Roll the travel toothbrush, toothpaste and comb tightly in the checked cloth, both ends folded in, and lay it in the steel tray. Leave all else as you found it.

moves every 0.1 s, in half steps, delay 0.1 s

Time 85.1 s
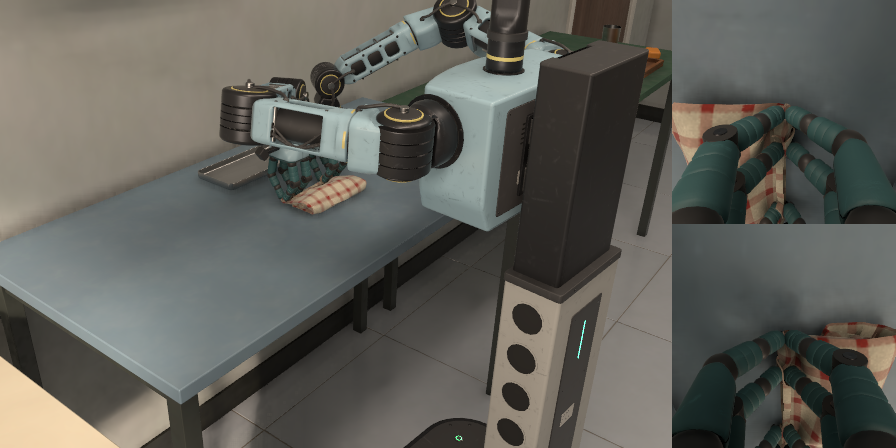C528 R495676639500600500576500435000t518493631i519508632m481507633r481492632e565590647 L474676616500600500424500565000t519508632i519493632m481493632r481509632e464606541

R500500500t500522487i500467478m500467477r500532478 L500500500t500477487i500533478m500532478r500468479
R497500503t500511493i500480487m500480486r500520487 L497500503t500488493i500520487m500520487r500480488
R495500504t500488499i500507498m500508497r500493497 L495500504t500511499i500493498m500492498r500506498
R495498505t500475500i500527499m500528499r500474499 L493500506t500525500i500472499m500472499r500525499
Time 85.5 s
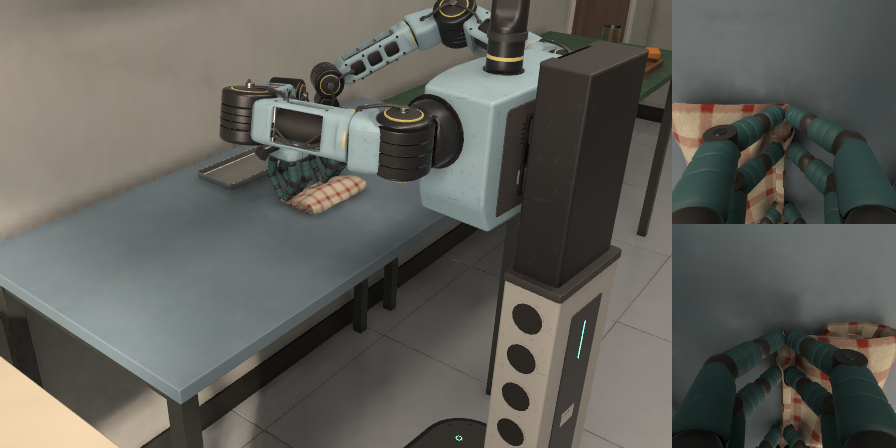C528 R495676639500600500576500435000t518493631i519508632m481507632r481491632e564590646 L474676616500600500424500565000t519508632i519493632m481493632r481509632e464606541

R495498505t500470501i500532500m500532500r500470500 L495498505t500530500i500468499m500468499r500529499
R495494505i500524500m500525500 L497494505t500520500i500475500r500524500
R500478500t500491500i500511500m500511500r500489500 L500476500t500508500i500489500m500489500r500511500
R505458496i500503500m500503500r500497500 L503456497t500501500m500497500r500503500e500476500
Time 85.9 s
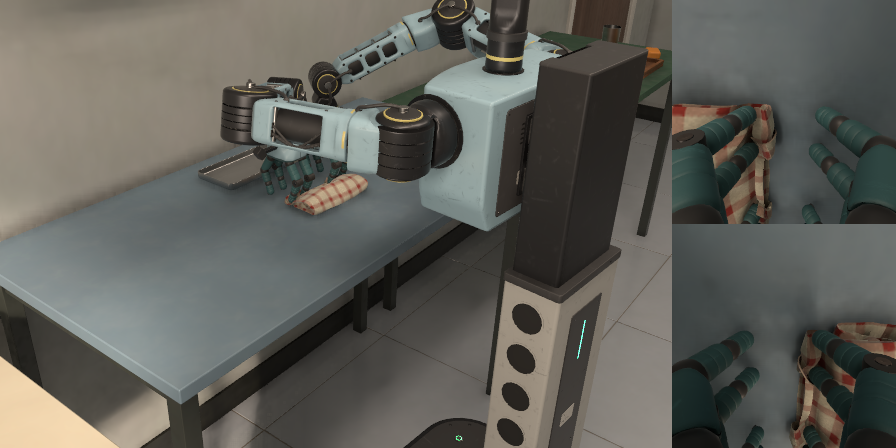C528 R493676640500600500576500435053t518465631i519534631m481534631r481466631e564591646 L473676617500600500424500565054t519536631i519466631m481466631r481534631e464607542

R515442487 L515442486i500499500
R527440478 L529440477
R542456465 L544456463
R552474456 L554476454
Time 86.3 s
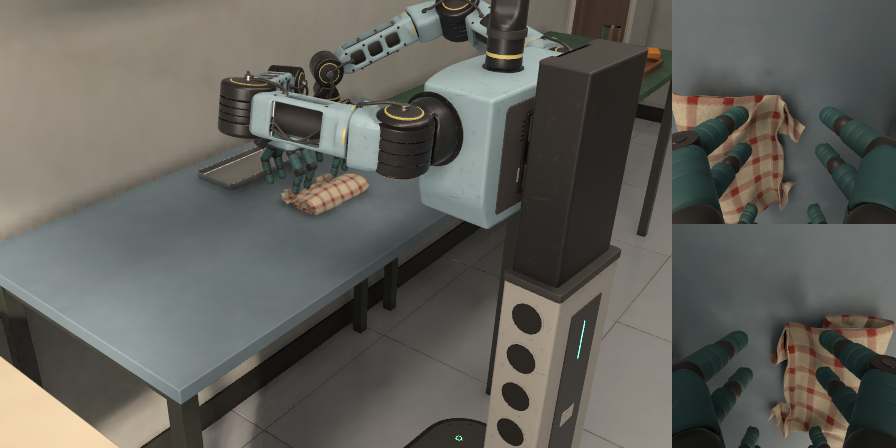C528 R495669639500600500576500435058t518462631i519537631m481537631r481463631e566585647 L475669616500600500424500565058t519537631i519463631m481463631r481537631e464602540

R561490450 L560492448
R562500447 L564500445
R561502450 L560502448
R552502456 L554502454
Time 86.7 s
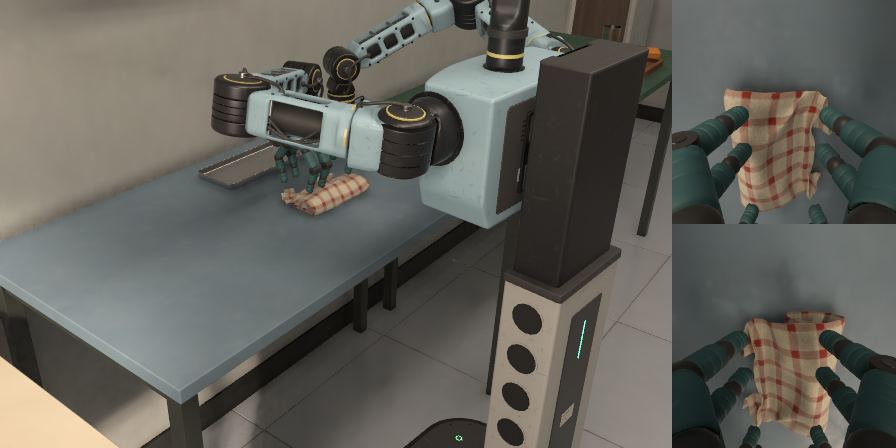C528 R503666632500600500576500435058t518462631i519537631m481537631r481463631e572580648 L483666608500600500424499565058t519537631i519463631m481463631r481537631e462600535

R537502469 L537502469
hold
hold
L503500497
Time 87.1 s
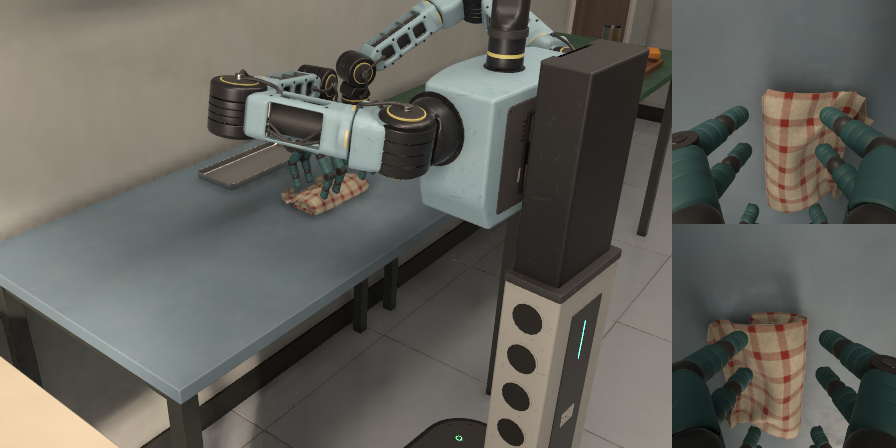C528 R510666626500600500576500435058t518462631i519537631m481537631r481463631e575577649 L490666602500600500424500565058t519537631i519463631m481463631r481537631e461600533

hold
hold
R501518498 L501518498
R501538498 L502538499
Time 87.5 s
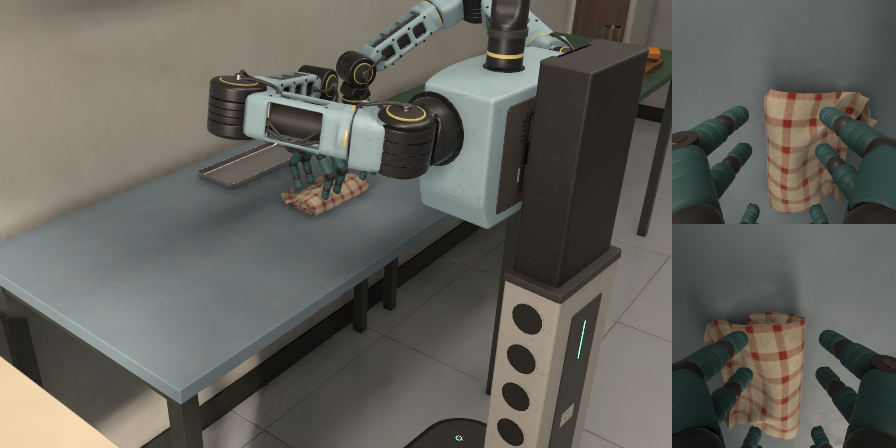C528 R510666626500600500576500435058t518462631i519537631m481537631r481463631e575577649 L490666602500600500424500565058t519537631i519463631m481463631r481537631e461600533

R502548499 L500548500
R501546502 L500546500
R502540499 L502540499
R501534498 L503534497
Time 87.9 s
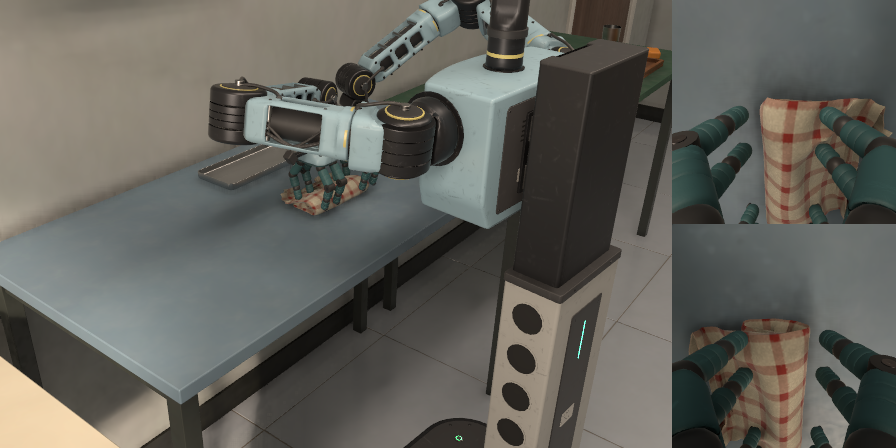C528 R510674626501600500576499435058t518462631i519537631m481537631r481463631e573580649 L490673602500600500424500565058t519537631i519463631m481463631r481537631e461603533

R503524497 L503524497
hold
hold
hold
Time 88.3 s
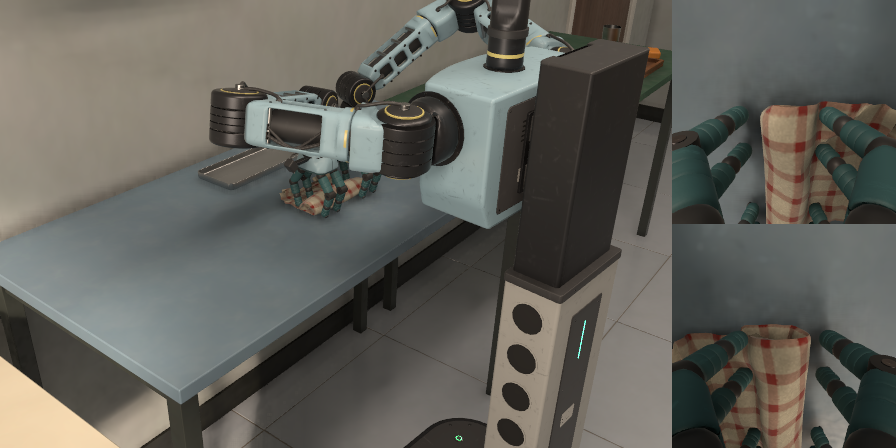C528 R510677626500600500576500435058t518462631i519537631m481537631r481463631e571582649 L490677602500600500424500565058t519537631i519463631m481463631r481537631e461605534

Rt500501500
hold
Rt500512500i500488500m500488500r500512500 Lt500488500i500512500m500512500r500488501
hold
Rt500512500i500488500m500488500r500512500 Lt500488500i500512500m500512500r500488500
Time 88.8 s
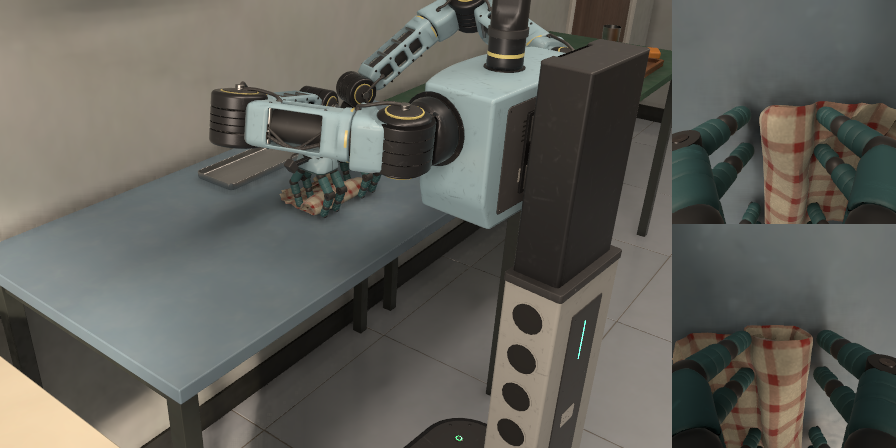C528 R510677626500600500576500435047t518468632i519532631m481532632r481467631e571582649 L490677602500600501424499565048t519531631i519468631m481467631r481534631e461605534

Rt500513500i500488500m500487500r500512500 Lt500488500i500512500m500513500r500488500
Rt500512500i500488500m500487500r500512500 Lt500488500i500512500m500513500r500487500
Rt500507499i500494500m500493499r500512500 Lt500494500i500508500m500506500r500488500
Rt500505499i500494500m500492499r500503500 Lt500495500i500506500m500506500r500501500
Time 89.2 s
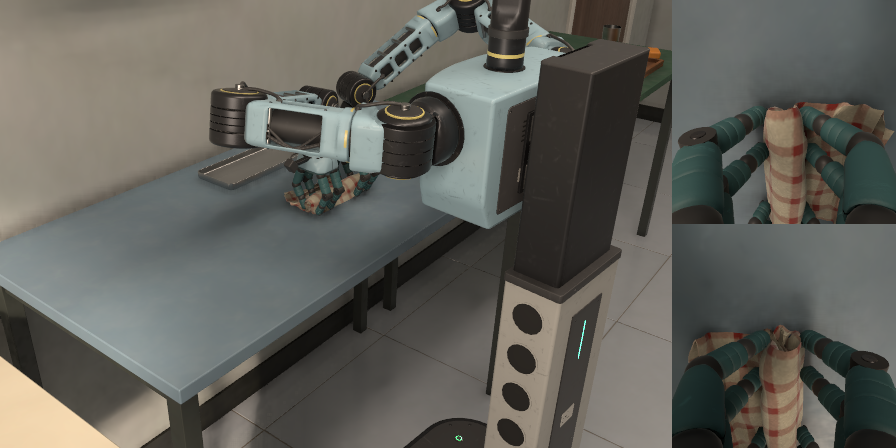C528 R510677626500600500576500435020t518482632i519519632m481521632r481477632e571582649 L490677602500600501424499565022t519518632i519480632m481481632r481524632e461605534

Rt500505498i500495498m500493497r500505498 Lt500496499i500506498m500505498r500495498
Rt500504499i500495498m500493498 Lt500495498i500507497m500506498r500494498
Rm500494498
Lt500497499i500506498r500493499
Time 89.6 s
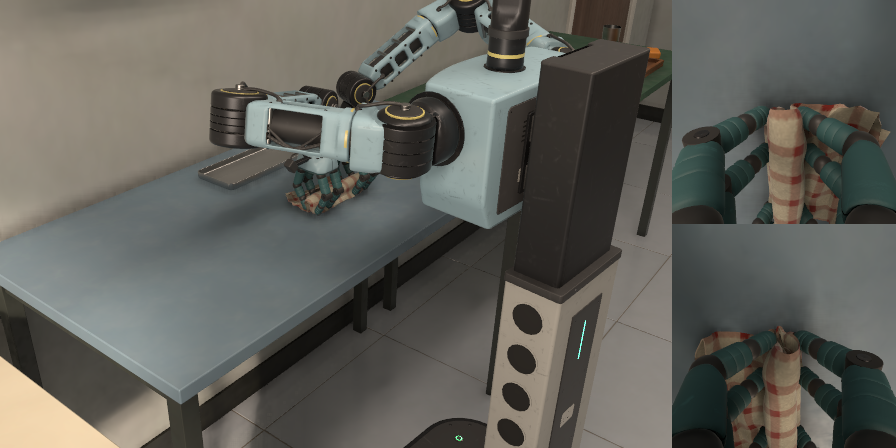C528 R510677626500600500576500435012t518486631i519515630m481517631r481480631e571582649 L490677602500600501424500565017t519515631i519482631m481484631r481524631e461605534

hold
R502498499 L501498498
R502490501 L502490499
R502476501 L502478499r500494499
R502462499 L502464499
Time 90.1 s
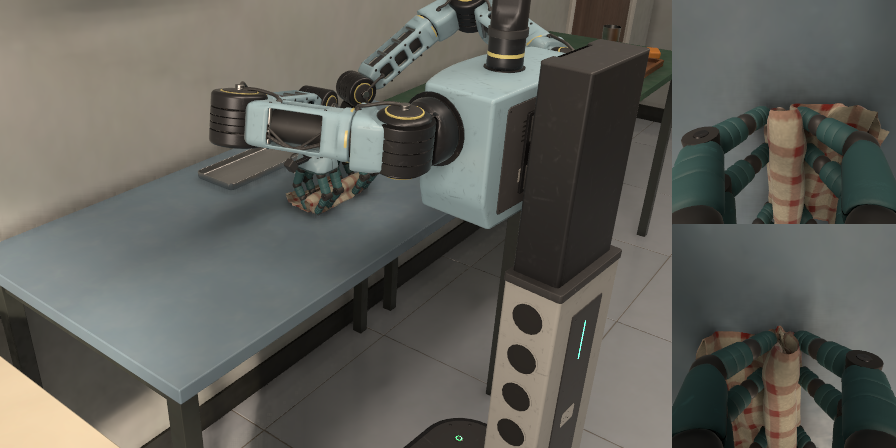C528 R510677626500600500576500435012t518486631i519515630m481517631r481480630e572582649 L490677602500600501424500565017t519515631i519482631m481484631r481523631e461605533

R502446499 L502446499
R499434498t500501500i500499500r500502500 L502432499
R491434507t500501500 L493434504
R480450518i500499500m500498500 L480448518
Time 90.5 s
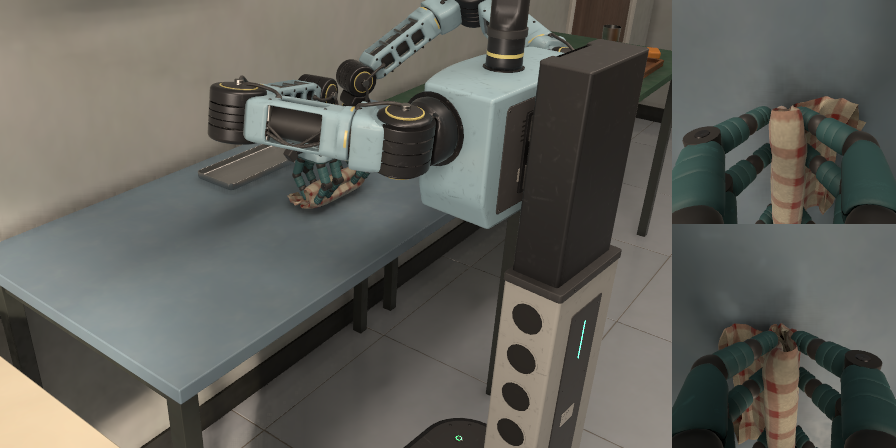C528 R510669626500600500576500435009t518488630i519513630m481514630r481483630e574579649 L490669602500600500424500565016t519515631i519483631m481486630r481519630e461602533

R475468522t500501500i500499500r500502500 L475470522
R482486517m500497500 L480486518
Rt500501500i500499500
Rt500502500i500498500m500497499r500503499
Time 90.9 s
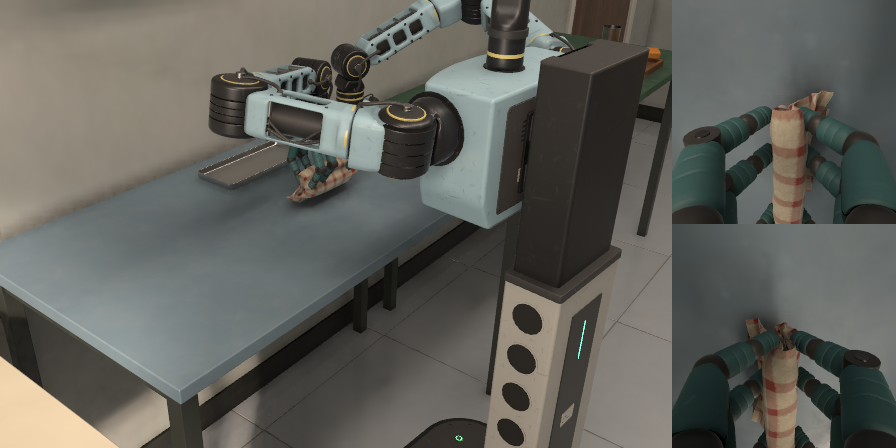C528 R507663629500600500576499435008t518488630i519512630m481513631r481483631e574578649 L487663605500600500424500565015t519515631i519483631m481487630r481519630e461599534

hold
Ri500499500
Rm500498500r500502500
Rm500499500
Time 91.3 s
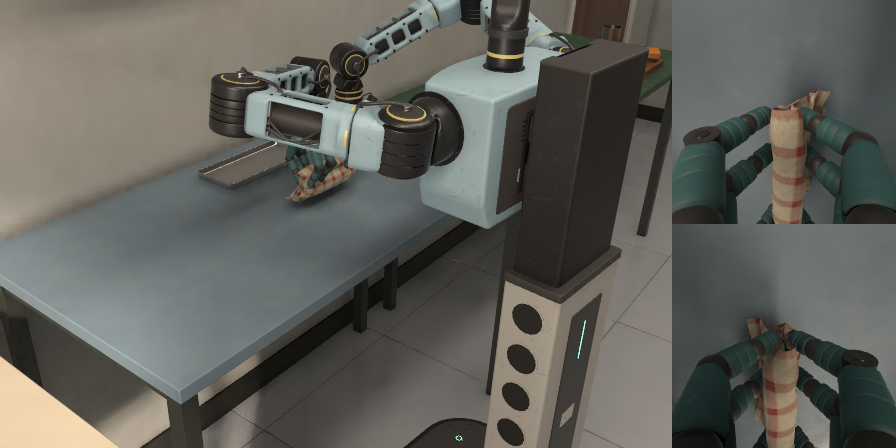C528 R506663629500600500576500435005t518490631i519511630m481512630r481483630e574578649 L486663605500600500424500565015t519515631i519483631m481487630r481519630e461599534

Ri500501501r500501500
hold
Rm500499500
hold
B502500500
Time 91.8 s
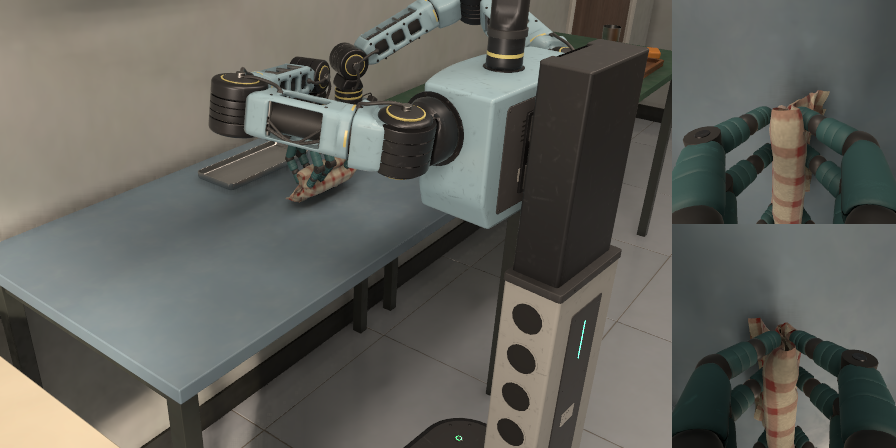C528 R506663629500600500576500435006t518490631i519512631m481513631r481483631e574578649 L486663606500600500424500565015t519515631i519483631m481487630r481519630e461599534

B504500500
B506500500
R500500500 B507500500
B508500500
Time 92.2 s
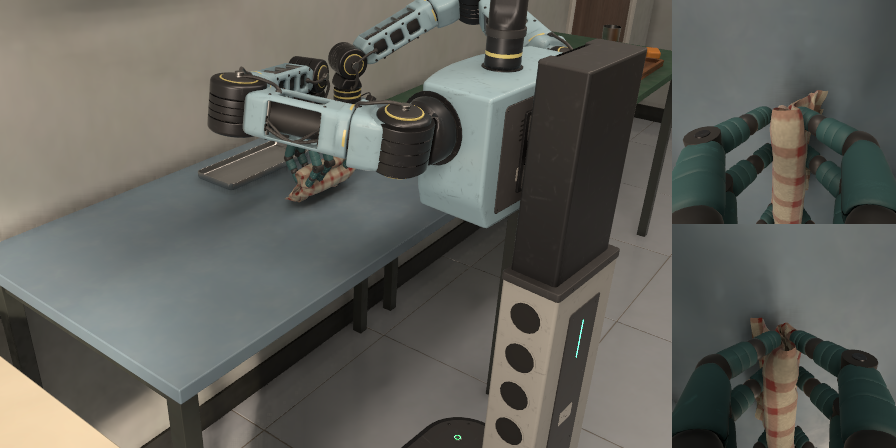C528 R505663630500600500576500435006t518490631i519512631m481513631r481483631e573578650 L485663606500600500424500565015t519515631i519483631m481487630r481519630e460599535

B508500500
B509500500
B510500500
B511500501
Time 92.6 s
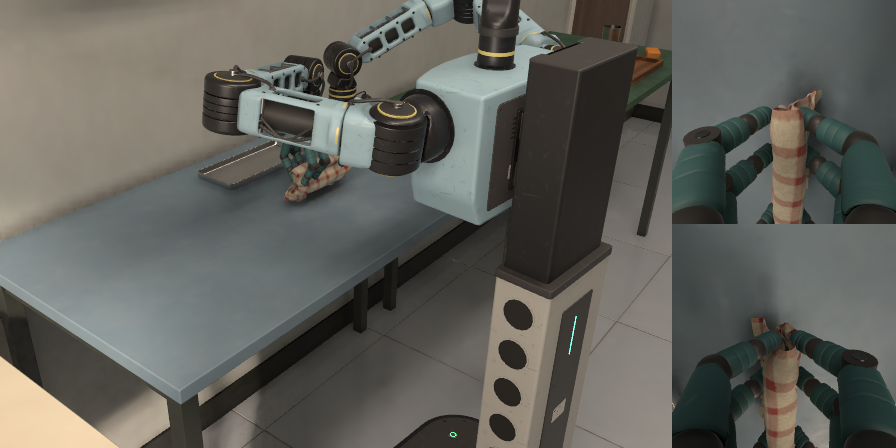C528 R503663633500600500576500435006t518490631i519512631m481513631r481483631e571578652 L483663609500600500424500565015t519515631i519483631m481487630r481519630e458599537

B511500501
B511500500
B510500500
B509500500
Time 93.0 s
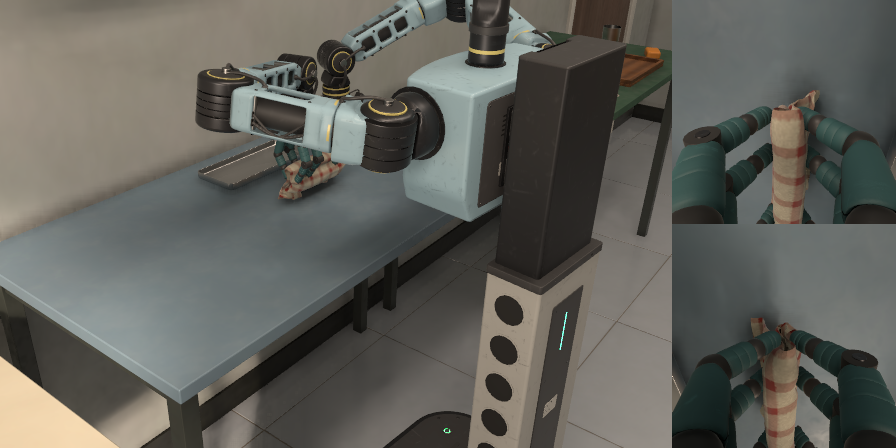C528 R499663636500600500576500435006t518490631i519512631m481513631r481483631e567578655 L479663612500600500424500565015t519515631i519483631m481487630r481519630e454599540

B508500500
B507500500
B506500500
B505500500
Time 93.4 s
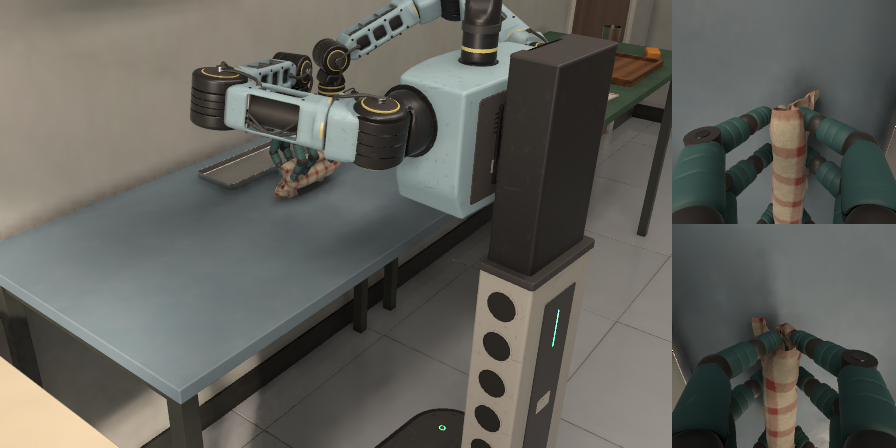C528 R497663638500600500576500435006t518490631i519512631m481513631r481483631e565578658 L477663614500600500424500565015t519515631i519483631m481487630r481519630e452599543

hold
B501500500
B501500500
B502500500
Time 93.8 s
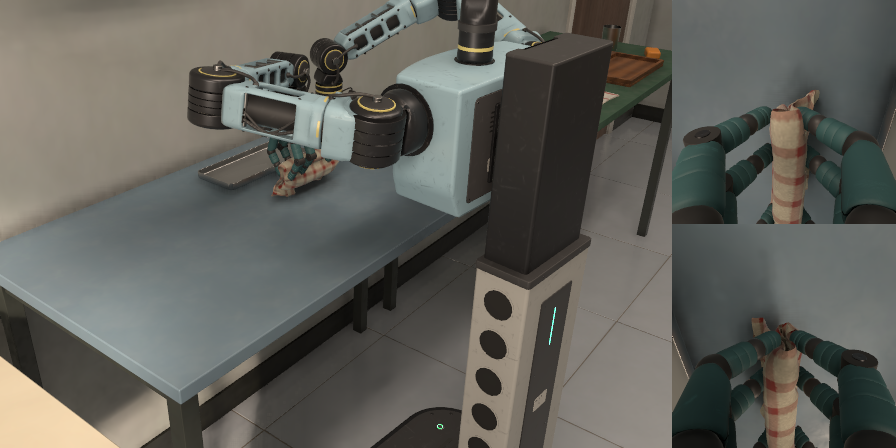C528 R496663639500600500576500435006t518490631i519512631m481513631r481483631e564578659 L476663615500600500424500565015t519514631i519484631m481487630r481519630e451599544

B504500500
B505500500
B507500500
B508500500
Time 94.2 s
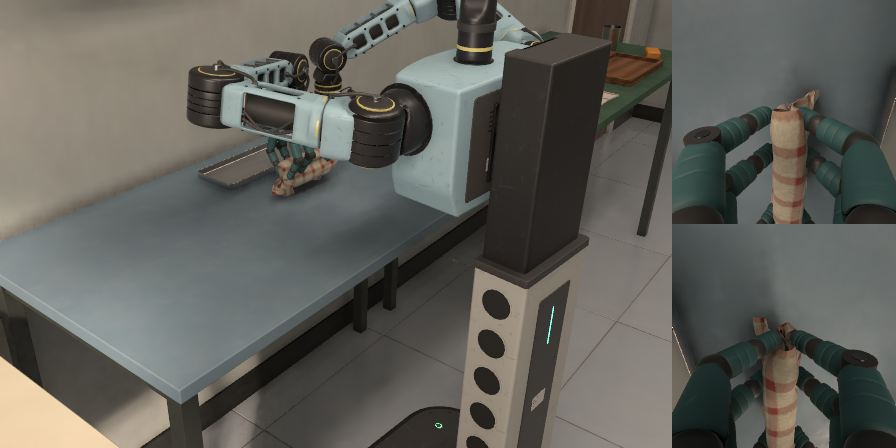C528 R495663640500600500576500435006t518490631i519512631m481513631r481483631e563578660 L475663616500600500424500565015t519514631i519484631m481487630r481519630e450599545

B509500501
B509500501
B510500500
B511500500
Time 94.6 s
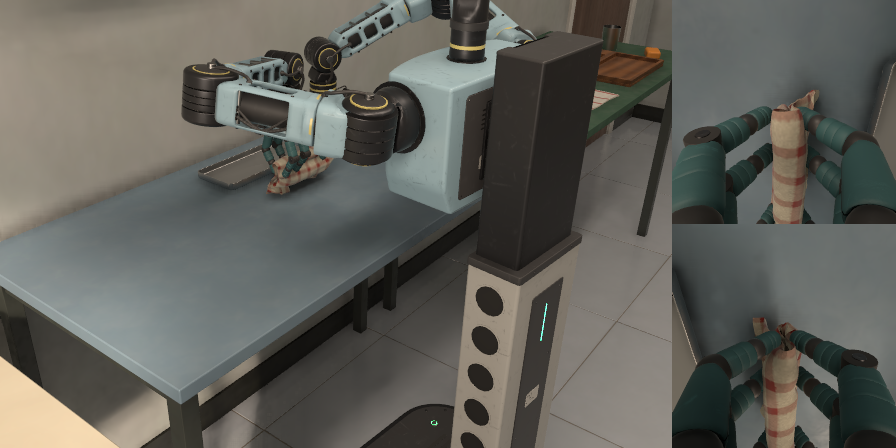C528 R492663642500600500576500435006t518490631i519512631m481513631r481483631e560578662 L472663619500600500424500565015t519514631i519484631m481487630r481519630e447599547

B511500500
B510500500
B509500500
B509500500
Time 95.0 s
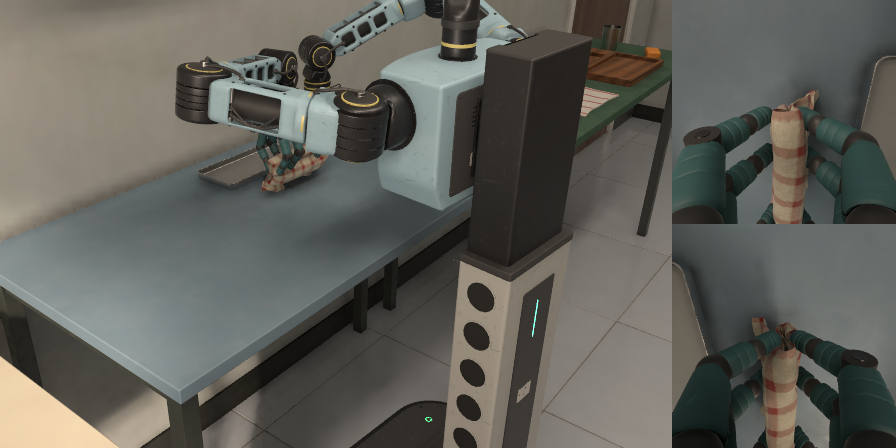C528 R489663646500600500576500435006t518490631i519512631m481513631r481483631e557578665 L469663622500600500424500565015t519514631i519484631m481487630r481519630e444599550

B508500500
B507500500
B505500500
B504500500
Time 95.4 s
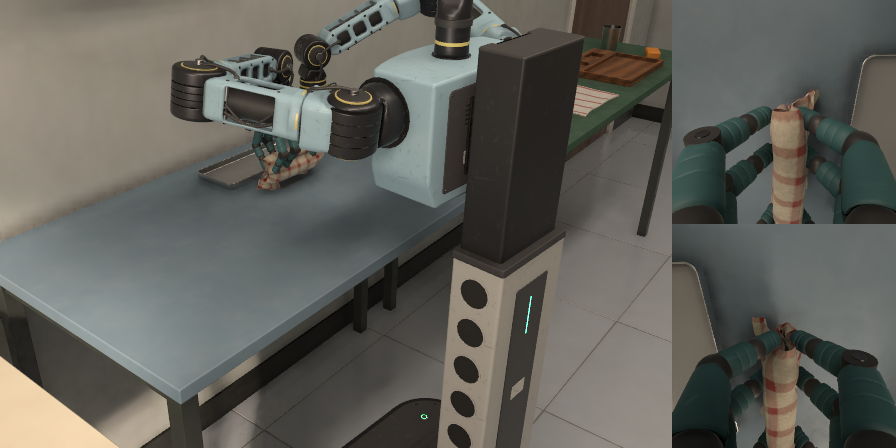C528 R486663648500600500576500435006t518490631i519512631m481513631r481483631e554578668 L466663624500600500424500565015t519514631i519484631m481487630r481519630e442599552

hold
B501500500
B503500500
B506500501
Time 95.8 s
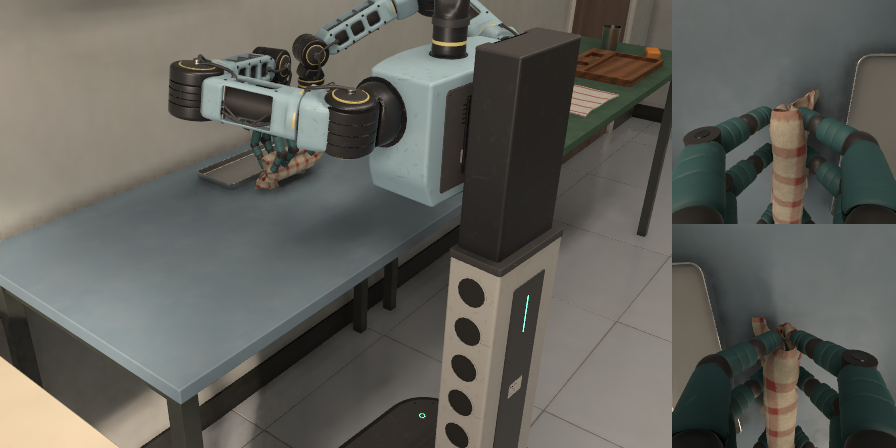C528 R486663649500600500576500435006t518490631i519512631m481513631r481483631e554578668 L466663625500600500424500565015t519514631i519484631m481487630r481519630e441599553

B507500501
B506500500
hold
hold
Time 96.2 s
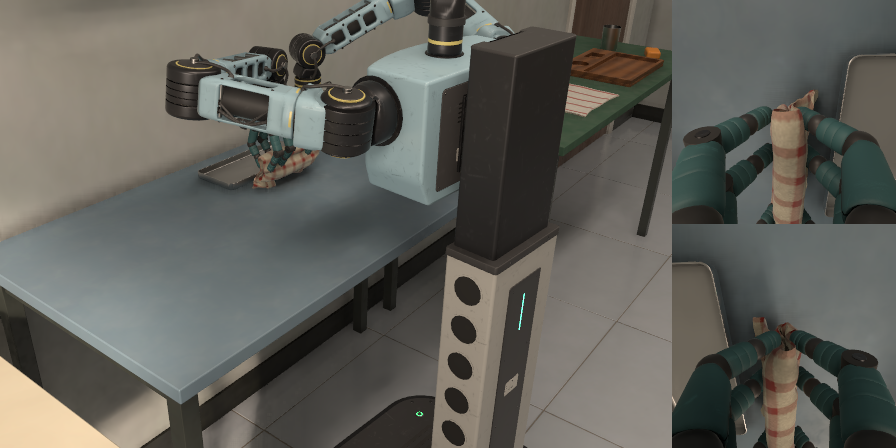C528 R483663651500600500576499435006t518490631i519512631m481513631r481483631e551578670 L464663627500600500424500565015t519514631i519484631m481487630r481519630e439599555

hold
hold
hold
hold
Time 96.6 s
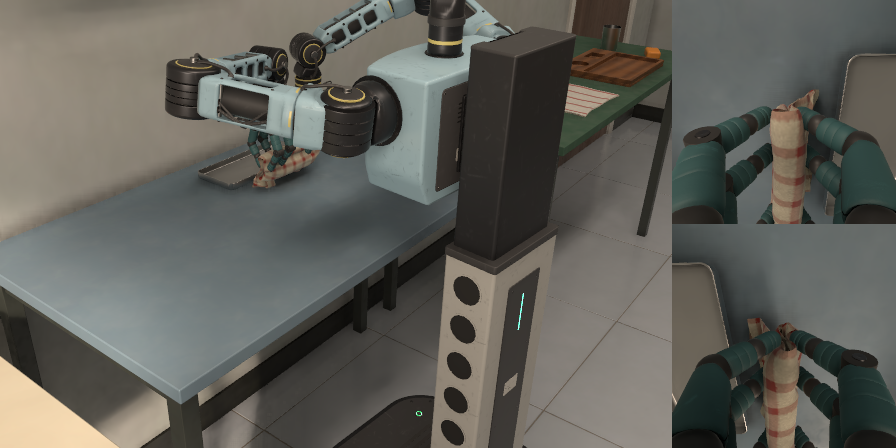C528 R484663650500600500576500435006t518490631i519512631m481513631r481483631e552578670 L464663626500600500424500565015t519514631i519484631m481487630r481519630e439599555

hold
hold
hold
hold
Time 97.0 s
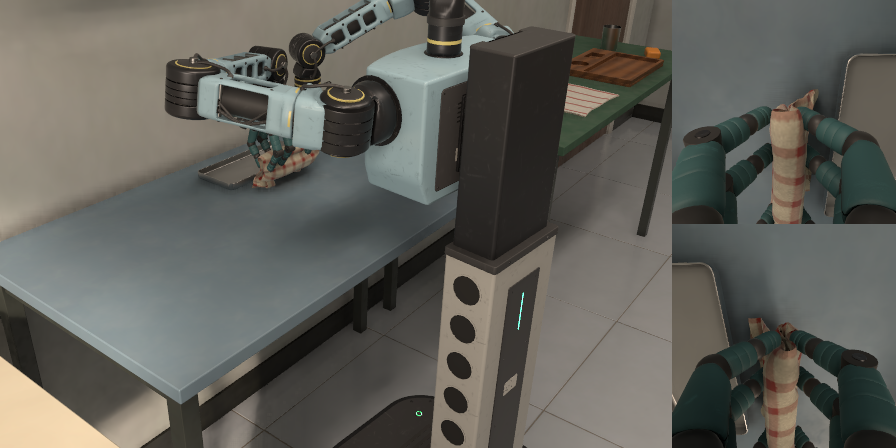C528 R484663650500600500576500435006t518490631i519512631m481513631r481483631e551578670 L464663627500600500424500565015t519514631i519484631m481487630r481519630e439599555

hold
R489506513 L489506511
R476514525 L476512525
R463520539 L463520539
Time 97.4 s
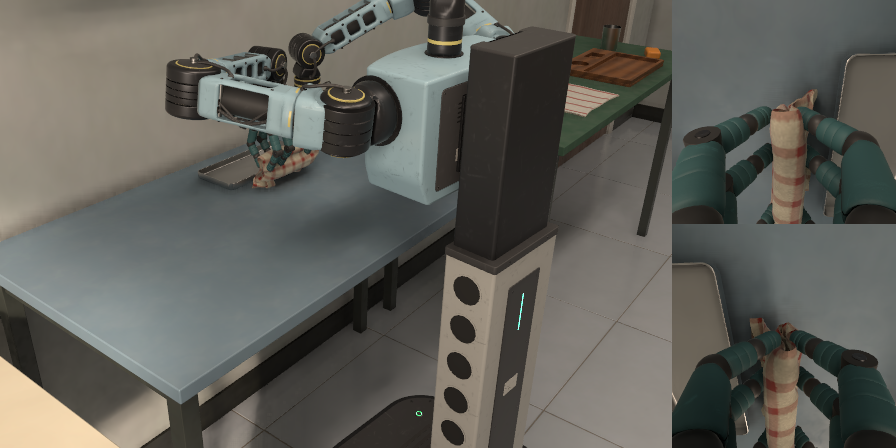C528 R483663651500600500576500435006t518490631i519512631m481513631r481483631e551578670 L463663627500600500424500565015t519514631i519484631m481487630r481519630e439600555

R459524545 L457522545
R457522545 L457524545
R457522545 L457522545
R454518544 L454518544
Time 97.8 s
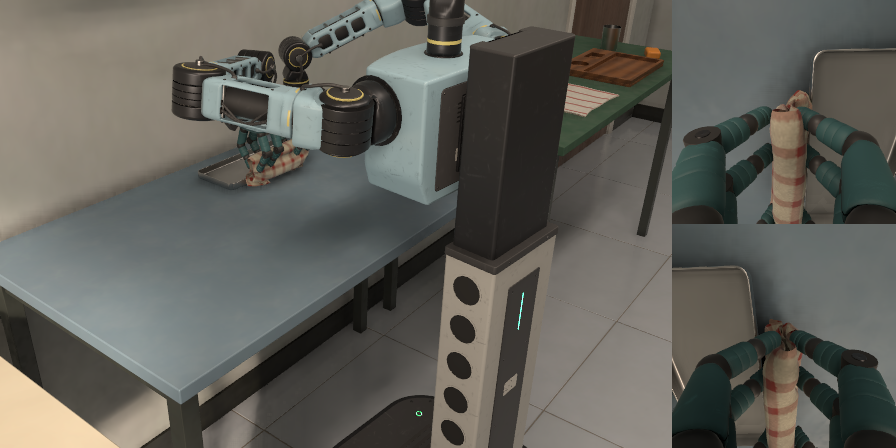C528 R476667658501600499576499435006t518490631i519512631m481513631r481483631e547583670 L456667635501600499424501565015t519514631i519484631m481487630r481519630e441602560

R452516544501498502500 L452516544
R450514543 L450514543
R452512543 L449512541
R454512538 L454512538
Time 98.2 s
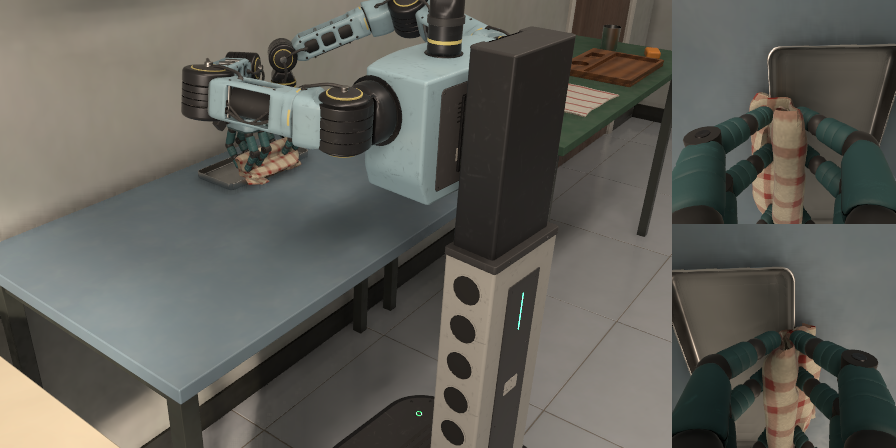C528 R468670666501600499577499436006t518490631i519512631m481513631r481483631e542590668 L448670642501600499424501565015t519514631i519484631m481487630r481518630e443604566

R462514534 L462512534m500501500
R466516528 L466514528
R472516525 L472514525
R475516522 L475516522
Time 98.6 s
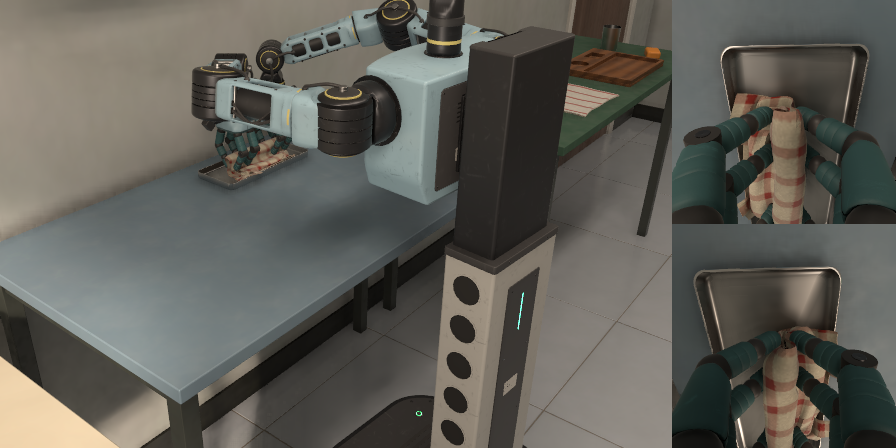C528 R461672671501600499577499436006t518490631i519512631m481513631r481483631e536596664 L442672647501600499424501565014t519514631i519484631m481487630r481518630e447607571

R478516519 L478516519
R487512512 L485512513
R493508506 L493506506501498502500
hold
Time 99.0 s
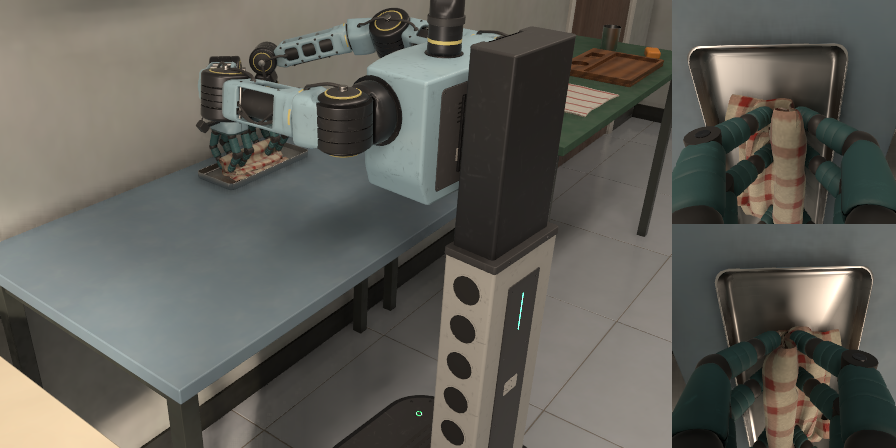C528 R458674674500600499577499436006t518490631i519513631m481513631r481483631e532601660 L438674650501600500424501565015t519514631i519484631m481488630r481518630e450609575

L500502500
hold
hold
R507504496t500498500i500502500m500502500r500499500 L505500496t500499500i500502500m500498501r500501500
